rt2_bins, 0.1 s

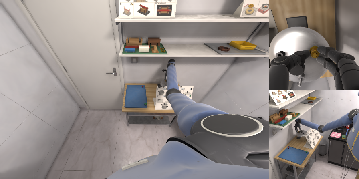R 826 -872 175, 0 -1 -100, 79 -61 1, 18, tips 0 -23 177, 15 18 178, -15 17 178. Base. Head -26 44. Camera 132 -46 951, 64 -31 -70, -44 -90 0

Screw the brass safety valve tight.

0 128 128 128 128 128 111 255 128 130 127 128 126 128 128 126 127 128 128 128 128 128
